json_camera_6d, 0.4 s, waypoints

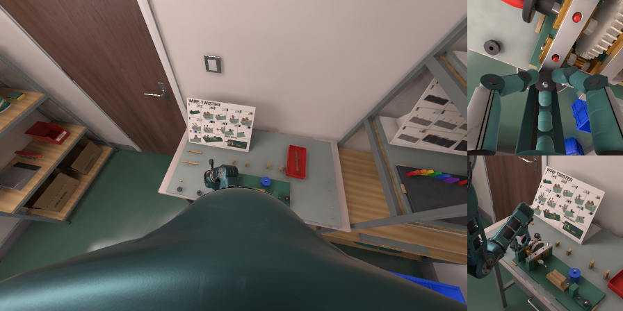R -90 167 824, 0 50 87, 95 26 -15, 21, tips 0 -18 151, 16 9 151, -17 10 151. Base. Camera 919, 0 -50 -87
{"arm": {"position": [-0.090, 0.167, 0.824], "rotation": [0.301, -0.826, 0.476, 0.954, 0.262, -0.148], "gripper": 0.021, "thumb": [0.000, -0.018, 0.151], "index": [0.016, 0.009, 0.151], "middle": [-0.017, 0.010, 0.151]}, "base": [0.000, 0.000, 0.000]}

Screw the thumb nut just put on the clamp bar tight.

{"arm": {"position": [-0.088, 0.167, 0.823], "rotation": [0.485, -0.756, 0.439, 0.874, 0.421, -0.240], "gripper": 0.028, "thumb": [0.000, 0.014, 0.129], "index": [-0.023, -0.013, 0.116], "middle": [0.024, -0.013, 0.115]}, "base": [0.000, 0.000, 0.000]}
